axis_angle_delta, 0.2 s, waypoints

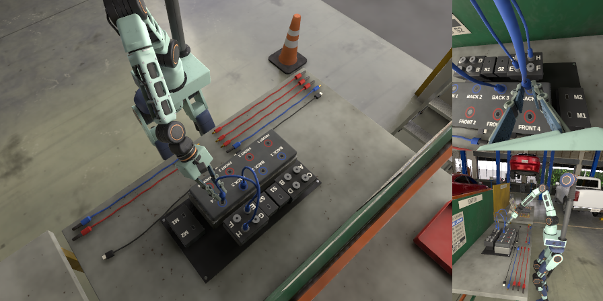R 561 -156 205, 57 15 -81, 26 -97 0, 20. Base. Camera 881 -370 1161, -39 31 -87, 63 78 -1

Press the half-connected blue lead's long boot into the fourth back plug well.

position: -0.1 0.0 -0.3; rotation: 0.30 -0.92 0.26 0.8; gripper: 1.0
base: 0.0 0.0 0.0
